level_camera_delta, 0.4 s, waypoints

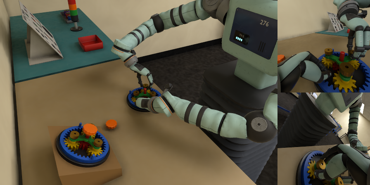R 30 569 822, 12 99 -8, 82 -14 -56, 28, tips 12 19 104, 18 60 105, 4 60 105. L 23 606 732, 9 73 68, 99 2 -14, 0, tips 17 -33 104, 15 -41 103, 5 -37 55. Base. Camera 620, 0 60 80, 100 0 0

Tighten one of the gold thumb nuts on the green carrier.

R498499498501437500493t500501500i500494500m500495500 L502511500500500498500t496494498i500501500m501500500
